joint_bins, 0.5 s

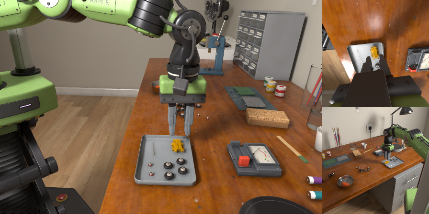R joints -33 71 -9 36 -27 70 -84, 493 315 55, 0 0 -100, 65 76 0, 25. Torso joints 131. Camera 800 -46 319, -66 64 -41, 69 72 2

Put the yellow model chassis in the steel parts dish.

126 139 123 130 129 114 129 68 128
